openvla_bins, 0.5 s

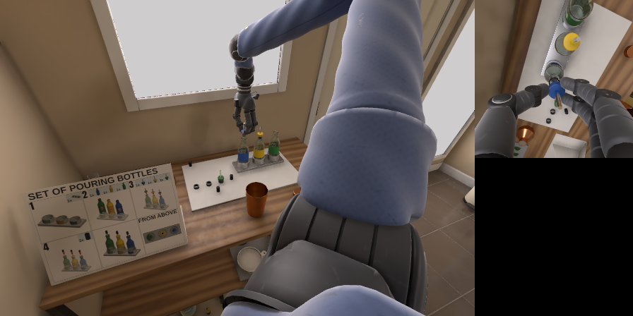R 30 -135 971, 0 81 58, 60 46 -65, 17, tips 0 -18 176, 15 20 177, -15 22 178. Base. Head -57 36. Camera 703, 0 -80 -59

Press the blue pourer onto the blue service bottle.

127 132 132 128 128 128 3 128 128 128 128 128 128 128 128 128 128 128 128 128 128
